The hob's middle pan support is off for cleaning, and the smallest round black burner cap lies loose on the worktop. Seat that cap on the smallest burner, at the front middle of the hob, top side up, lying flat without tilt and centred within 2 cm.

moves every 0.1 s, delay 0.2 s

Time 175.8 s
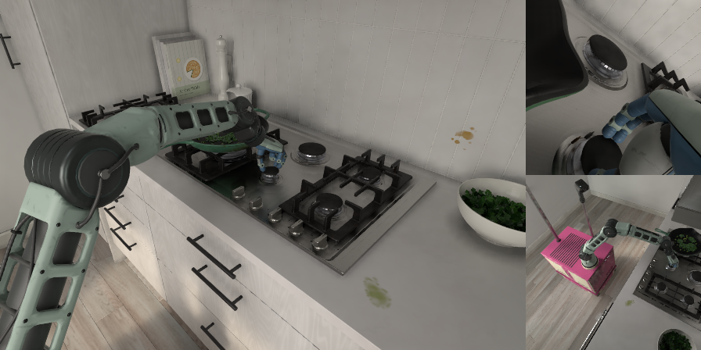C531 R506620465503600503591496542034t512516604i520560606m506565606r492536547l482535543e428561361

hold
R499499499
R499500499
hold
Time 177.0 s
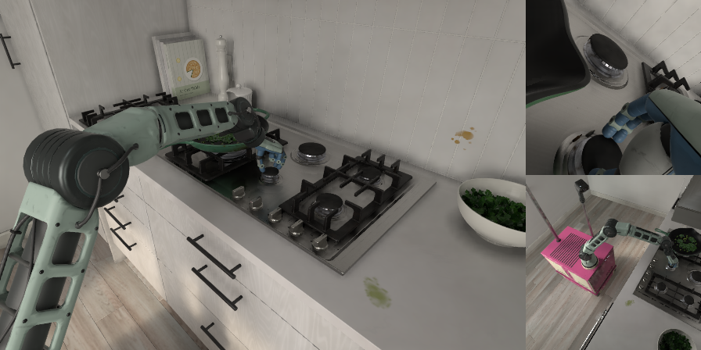C531 R505620465503600503591496542034t512517604i520561606m506565606r492535548l482534544e428561361

R499498499t500485498
R499495499t500495498r500500502l500500501
R499494499t500499500
R500491499
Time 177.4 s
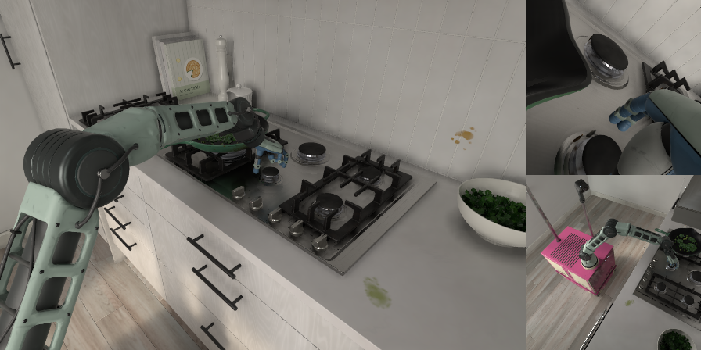C531 R505620465503600503591496542074t513495605i520582605m506582606r492534554l482533548e428561361

R500488499t500501500l500500502
R499485497t500501500
R498483494
R498480490
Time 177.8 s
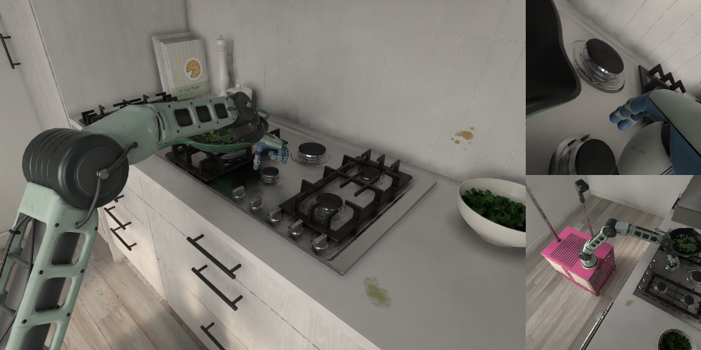C531 R505616465503600503591496542074t513496605i520583605m506582605r492534555l482533550e428561361

R497479487
R496479484
R495480481
R495481480
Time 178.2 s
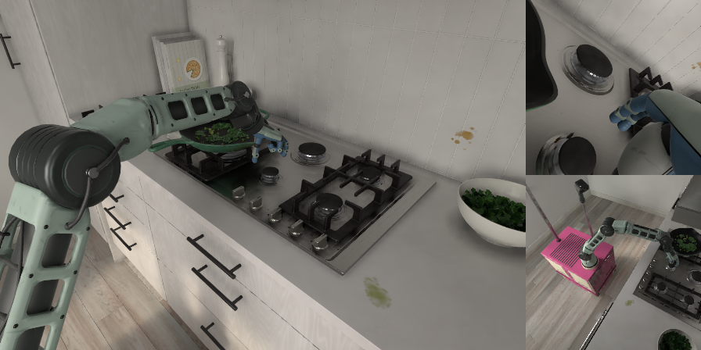C531 R504608460503600503591496542075t513495605i520583605m506582605r492534555l482533550e427557357

R494484480
R495488482
R496489486
R497493490
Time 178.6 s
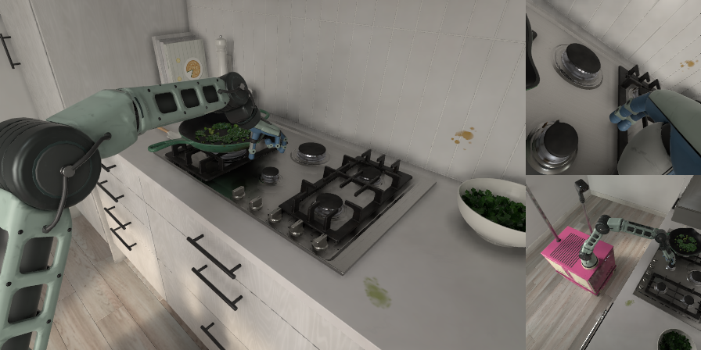C531 R502601452503600503591496542075t513495605i520583605m506582605r492534555l482533550e424552349

R497495493
R498497496
hold
hold
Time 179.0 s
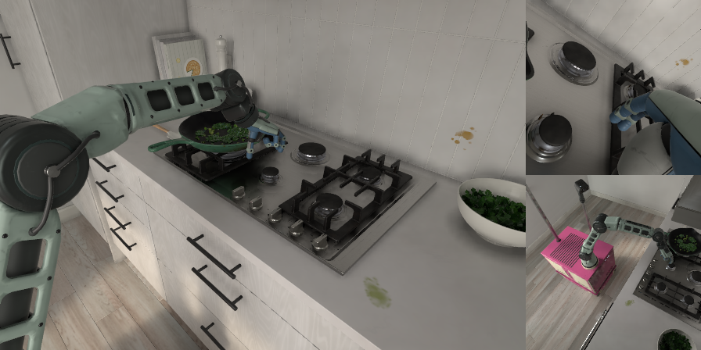C531 R501599448503600503591496542075t513495605i520583605m506582605r492534555l482533550e422549345

hold
hold
hold
hold
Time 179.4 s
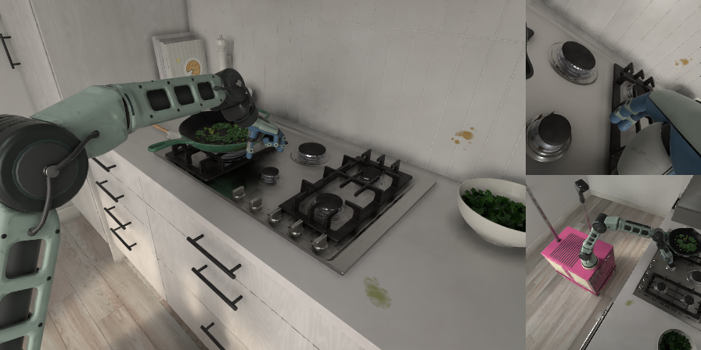C531 R501599448503600503591496542075t513495605i520583605m506582605r492534555l482533550e422549344

hold
hold
hold
hold
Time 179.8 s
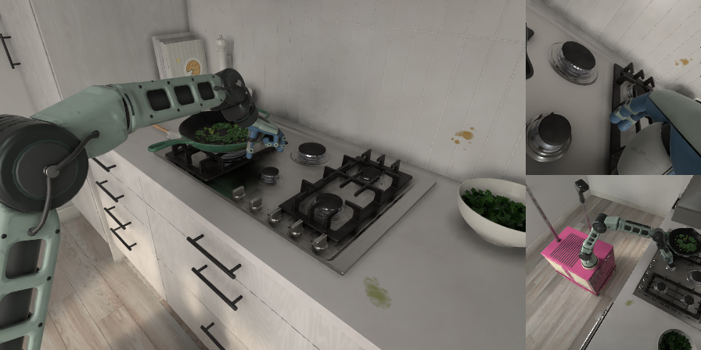C531 R501599448503600503591496542075t513495605i520583605m506582605r492534555l482533550e422549344

done
